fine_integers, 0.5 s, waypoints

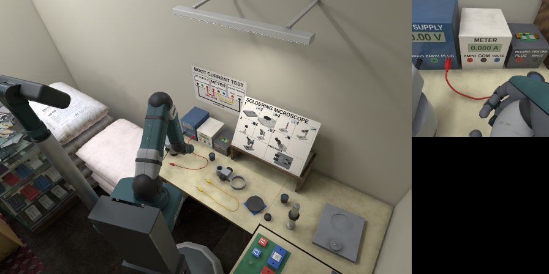R 539 84 912, 13 57 -81, 65 -67 -36, 12, tips 17 28 106, 17 66 108, 6 43 75. Base. Camera -416 -466 2156, 64 26 -72, 28 -95 -9
53918,8421,91152,-24384,-8505,-4438,1178,1736,2780,10647,1748,6571,10819,639,4345,7469,0,0,0

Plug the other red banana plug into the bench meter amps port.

50903,11056,89049,-23546,-14152,-4273,1202,1744,2800,10688,1745,6572,10823,631,4376,7470,19,0,-3
